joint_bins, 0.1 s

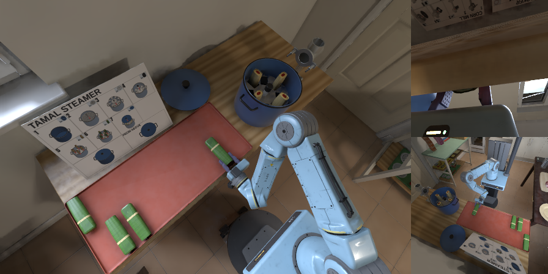R joints 23 76 22 137 37 -136 23, 523 -3 848, 99 0 -16, 0 100 0, 42. Torso joints 579. Base. Camera 457 237 1655, 23 -30 -93, -65 -76 8

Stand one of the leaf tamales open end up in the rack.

120 112 122 131 121 160 122 115 128 128 128 128
